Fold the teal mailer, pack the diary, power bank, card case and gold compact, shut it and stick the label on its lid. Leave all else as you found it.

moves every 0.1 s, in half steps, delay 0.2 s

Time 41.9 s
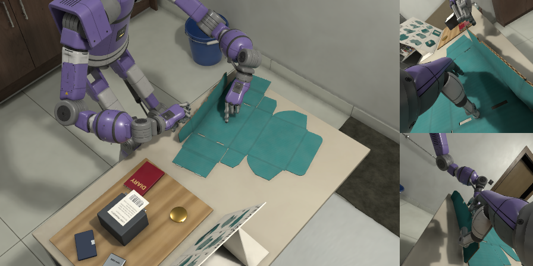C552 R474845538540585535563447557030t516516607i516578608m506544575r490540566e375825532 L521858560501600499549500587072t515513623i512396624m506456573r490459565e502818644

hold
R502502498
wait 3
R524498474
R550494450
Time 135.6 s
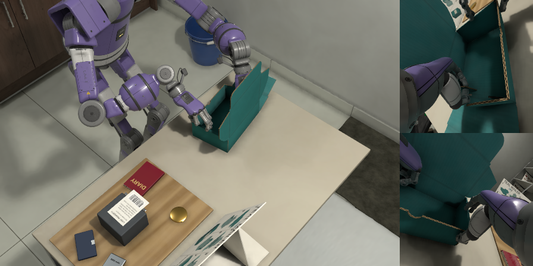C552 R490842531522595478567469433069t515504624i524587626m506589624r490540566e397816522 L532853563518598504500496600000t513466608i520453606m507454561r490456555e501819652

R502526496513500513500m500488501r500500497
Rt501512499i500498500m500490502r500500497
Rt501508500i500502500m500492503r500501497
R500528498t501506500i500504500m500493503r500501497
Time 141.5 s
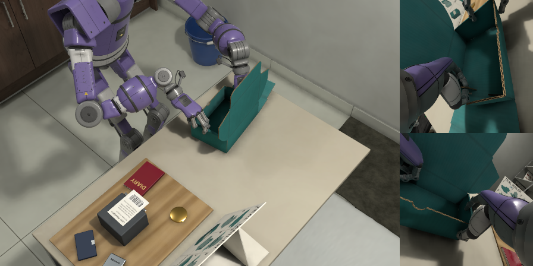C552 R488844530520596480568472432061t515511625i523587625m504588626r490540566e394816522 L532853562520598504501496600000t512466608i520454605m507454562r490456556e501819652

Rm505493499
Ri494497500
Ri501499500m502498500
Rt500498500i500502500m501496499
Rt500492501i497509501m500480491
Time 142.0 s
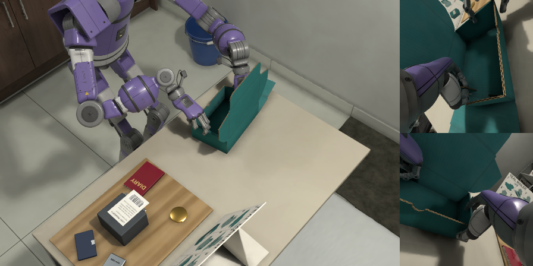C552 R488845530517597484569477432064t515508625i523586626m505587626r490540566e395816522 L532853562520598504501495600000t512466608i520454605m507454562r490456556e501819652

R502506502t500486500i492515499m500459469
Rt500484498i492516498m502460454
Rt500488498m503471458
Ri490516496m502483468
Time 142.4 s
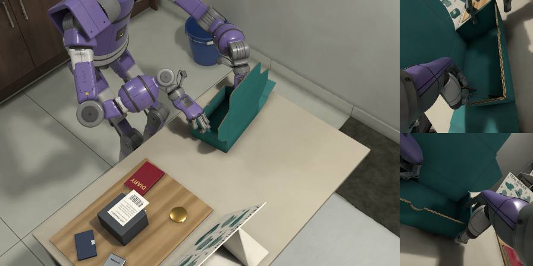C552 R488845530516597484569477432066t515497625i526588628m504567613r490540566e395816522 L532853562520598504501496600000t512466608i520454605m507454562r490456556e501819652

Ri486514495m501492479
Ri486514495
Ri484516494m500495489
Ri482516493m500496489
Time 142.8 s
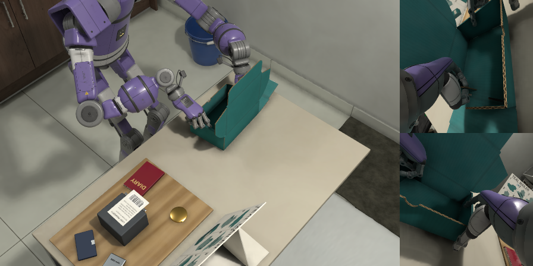C552 R488846531517597485571477434069t515488623i528596627m506547580r490540566e395816522 L532853563519598504501496600000t512466608i520453605m507454561r490456555e501819652

Ri481516492
Ri483510493m500499496
Ri483509493m500499499
Ri483509493
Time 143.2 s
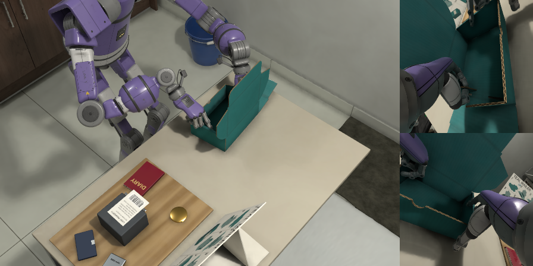C552 R489846532516598486572479434072t515488623i522605624m506544568r490540566e396816522 L532853563519598504501496600000t512466608i520454605m507454562r490456555e501819652

R499498488i483508493m500499501e504498498
R501496490i482508493m501499502
R501490492i482508493m501499503
R499480492i481506493m500499504
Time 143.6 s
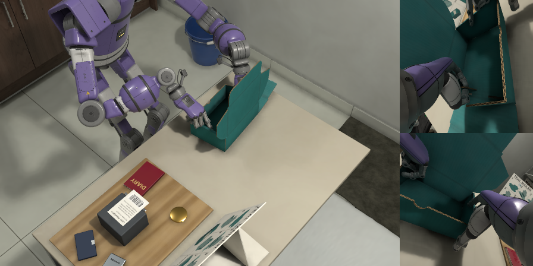C552 R489846532516598486572479434072t515488623i519607624m506543567r490540566e396815521 L532853562519598504501496600000t512466608i520454605m507454562r490456556e501819652

R499468488i481505493m500500504
R497464486m499500505
R495470482i486503495m500501505
R494478476m500500503
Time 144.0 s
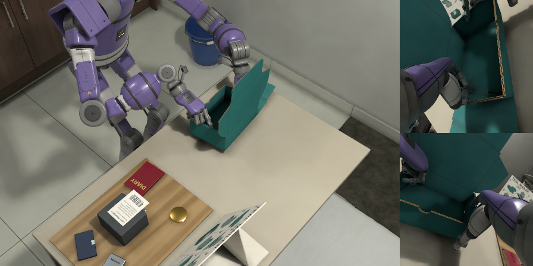C552 R490840533516598486572479433072t515488623i512608622m507542572r490540566e399814521 L532853562519598504501496600000t512467609i520454605m506455562r490456556e501819652

R496488472i488502496m500501503
R494494472i489501497
R494496476i490501497
R495498484
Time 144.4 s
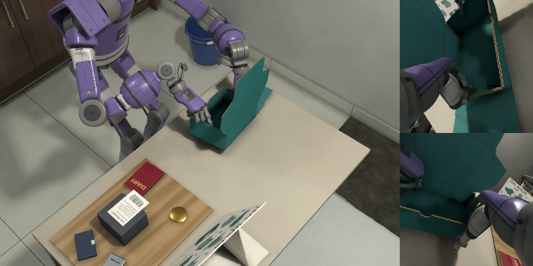C552 R490837531516598485572478434073t515488623i511608622m506543576r490540566e399813520 L532853562520598504502496600000t511467609i520454605m506455563r490456555e501820652

Ri491502497
Ri492502497m500500499
hold
Ri493503497m500501499
R495504488i493503497m500501499
R495512490i493504497
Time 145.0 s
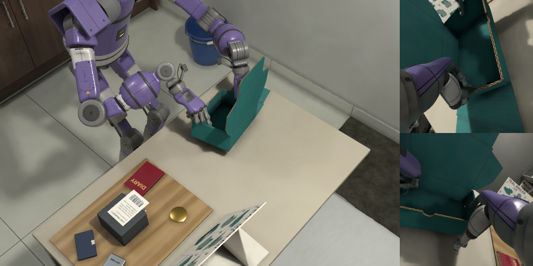C552 R489837530516598485571478433071t515488623i513605623m506543576r490540566e398813519 L531853562520598504502496600000t511467609i520454605m506455563r490456555e501820652

R495520490i493504497m500500499
R497524492i494503498
R500524496
R502522500i495501499e502504504
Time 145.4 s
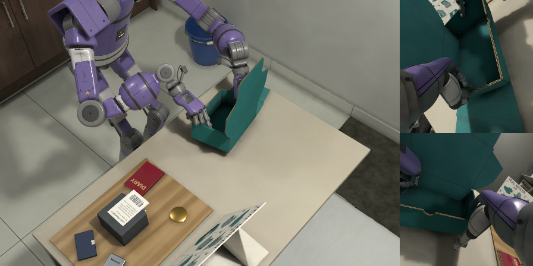C552 R489839529516597484570477433073t515488623i513608623m506544574r490540566e397814520 L531853562520598504502496600000t511467609i520454605m506455563r490456556e501820652

R504520504
R506516503i496499500
R504514506i497499500
R502510504i498498500
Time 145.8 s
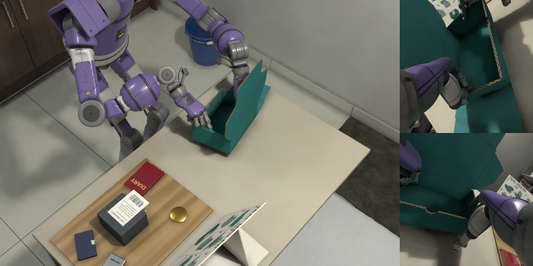C552 R490842530516597484570477432073t515488623i512608622m506544574r490541565e398814520 L532853562521598504502495600000t511467609i520454605m506455563r490456556e501819652

hold
Ri499498501r501499501
Ri500499501m500499500
hold
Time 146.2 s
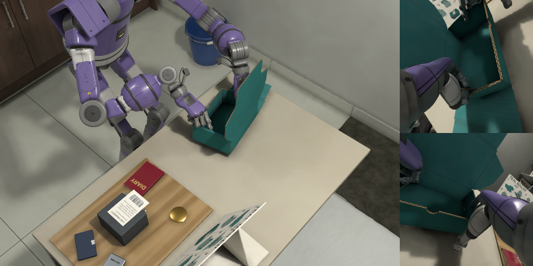C552 R490842530516597484569477432072t515488623i511606623m506544574r490541565e398815521 L532853562520598504502496600000t511467609i520455605m506455563r490456556e501819652

Ri501499500
R504506504i502500500
R507508509i503502500r499500501
R511506513
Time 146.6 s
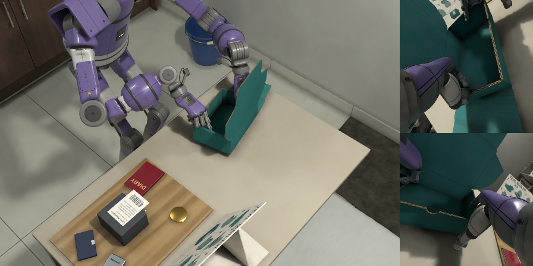C552 R490843530516597484569477431070t515488623i513602625m506543574r491540566e399815521 L532853562520598504502495600000t511467609i520454605m506455562r490456556e501819652

R513498513
R515488509
R516476503
R515470493
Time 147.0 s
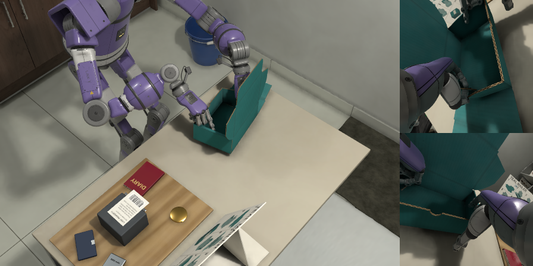C552 R492842533516597484569478431071t515488623i515605624m506543574r490540567e402816523 L532853563519598504501496600000t512467609i520454605m506455562r490456555e501819652

R510472481
R506480473r500500499
R504486470
R502492470
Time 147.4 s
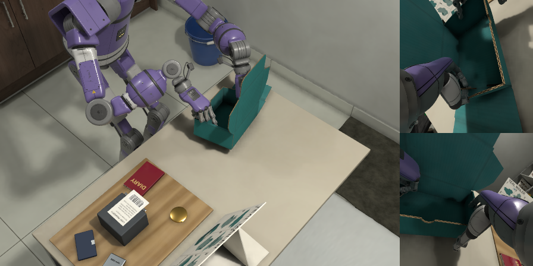C552 R494836530516597484569478431071t515488623i515605624m506543574r490540567e404814522 L533853563518598504500496600000t512467608i521454603m506455563r490457554e501820653

R498496478i497502499
Ri495503498
Ri493504498
Ri493505497
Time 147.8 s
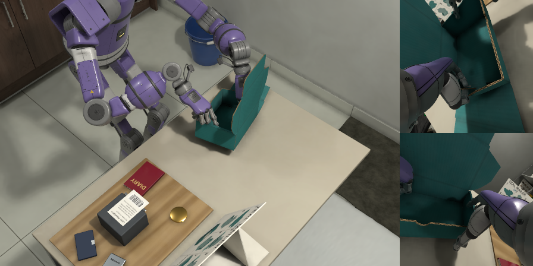C552 R495835527516598485570478432070t515488623i520603625m506543574r490540566e403812520 L532853563518598503500497600000t512466608i520454604m506455563r490457554e501820653

Ri492506497
Ri491506497
Ri491507496
Ri492507497
Ri492507496
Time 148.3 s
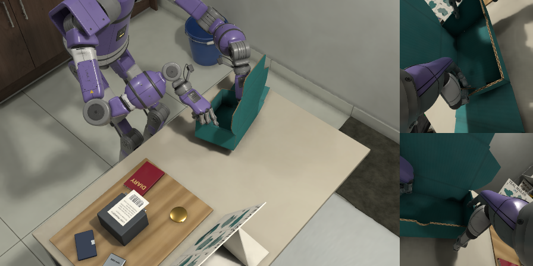C552 R495835527516598485571478432071t515488623i519604625m506543574r490540566e403812520 L532853563518598503500496600000t512466608i520454604m506455563r490457554e501820652

R502500498i491506496
R504502506i491506497
R507504509i490505497e512502505 L500520502
R507504509 L498518498
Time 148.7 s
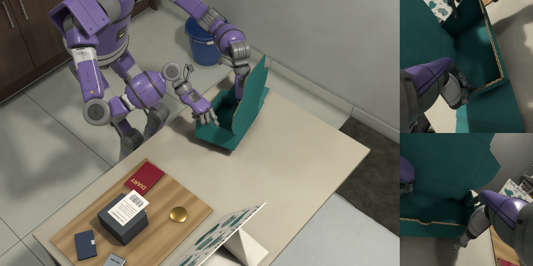C552 R495835528515598485570478432072t515488623i516606623m506543574r490540566e404813520 L532853563518598503500496600000t512466608i520453604m506455563r490457554e501820652

R504502506i495501498 L496516494
Ri497500499 L495516492
Ri501499500 L493516493
Ri504500501 L495516492
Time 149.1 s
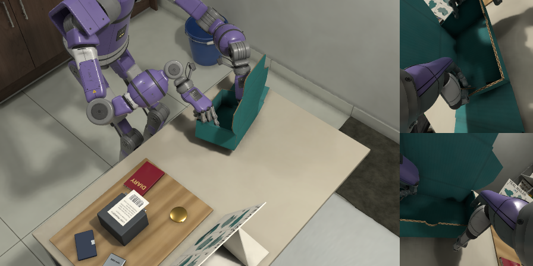C552 R496835529516598484569478431073t515488623i510608622m506543574r490540566e405813521 L532853562518598504500496600000t512466608i520454603m506455563r490457554e501820651

Ri505501501 L496516494
L498516498
hold
hold
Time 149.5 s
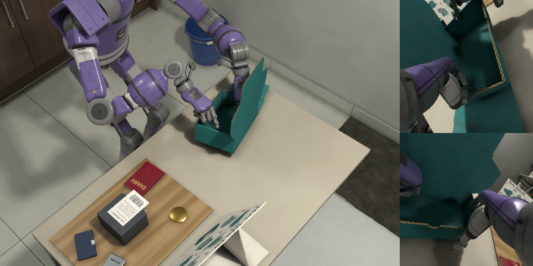C552 R496835530516597484569478431072t515488623i514605624m506543574r490540566e405813521 L531853561518598504499496600000t512466608i520453603m507455563r490457554e501820650

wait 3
R502490498
R504478498
R503476494
R501484488
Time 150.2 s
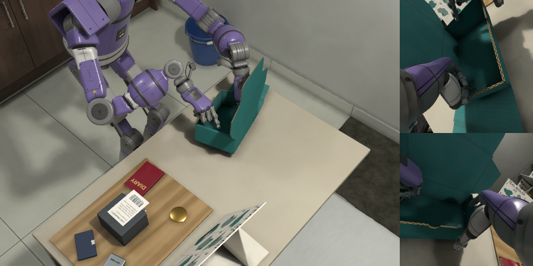C552 R496835529516597484569478431072t515488623i515606624m506543574r490540566e406813521 L531853560518598504499496600000t512466608i520453603m507455563r490457554e501820650

R496492478
R496496474
R497500482
R500500494
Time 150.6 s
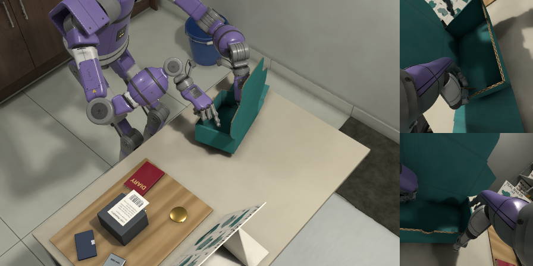C552 R495830526516597484569478431072t515488623i515606624m506543574r490540566e405811519 L531853560518598504500496600000t512466608i520453603m507455563r490457554e501820650

hold
hold
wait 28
Lt507480487
hold
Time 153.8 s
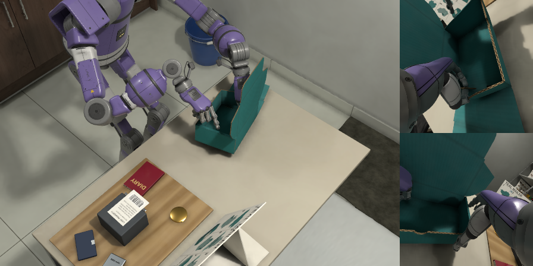C552 R495830525516597484569478431072t515488623i515606624m506543574r490540566e404810519 L531853560518598504500496600000t512466608i520453603m507455563r490457554e501820650

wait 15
R502508496
R500514494
R498520494
R498522494
R497522492
R497526490
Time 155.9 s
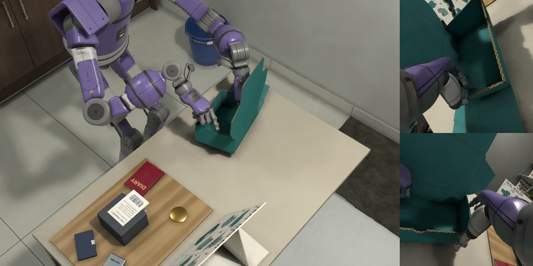C552 R495833524516597484569478431072t515488623i515606623m506543574r490540566e403811519 L531853560518598504500496600000t512466608i520454604m507455563r490457554e501820650

R497530488
R499528490i500499501e488500497
R499526490
R499524490i499496501
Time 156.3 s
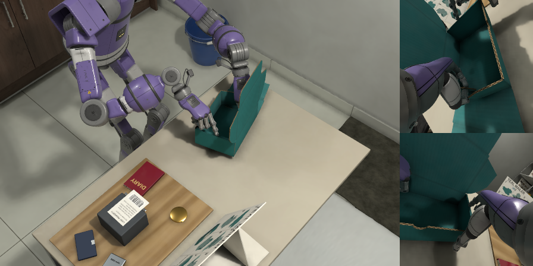C552 R494838522516597484569477431073t515488623i516608623m506543574r490540566e400812519 L531853560519598504500496600000t511467608i520454604m507454563r490456555e501819650

R499522492i499496501
R500520496
R500518500 Li502509492
R498520500
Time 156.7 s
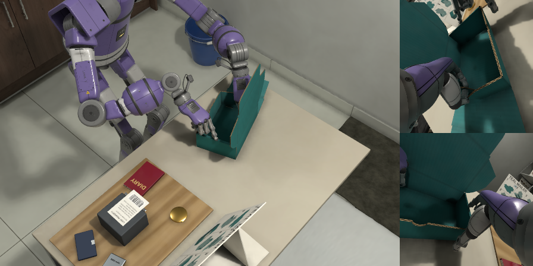C552 R494842520516597484569477431071t515488623i516605624m506543574r490540566e398813519 L531853560519598505501495600000t511467609i520454605m507453563r490456556e501819649

hold
R500516502
hold
hold
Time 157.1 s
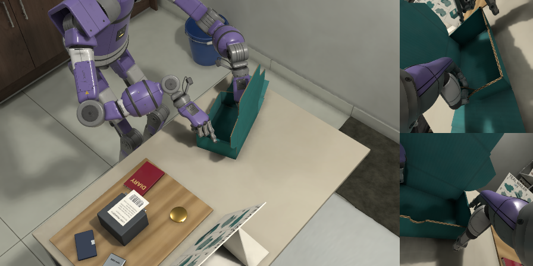C552 R493844520516597483569477431070t515488623i514603624m506543574r490540566e397813520 L531853560519598505501495600000t512467608i520454604m507454562r490456555e501819650

Ri502503499
hold
Ri502504499
Ri502504499
R504500502i502504499
R502492500
